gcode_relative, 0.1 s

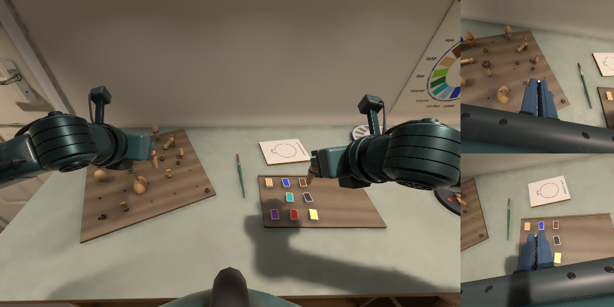R 430 -189 202, 70 12 -71, 17 -99 0, 4. L 485 194 201, 76 -11 -64, -14 -99 0, 4. Base. Head 0 41. Camera 113 0 503, 75 0 -66, 0 -100 0

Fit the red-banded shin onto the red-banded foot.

T1 G91 G1 X0.0 Y0.0 Z0.0 A0.0 B0.0 C0.0 S0.0
T2 G91 G1 X-8.3 Y-1.6 Z0.3 A0.0 B-0.1 C-0.3 S0.1
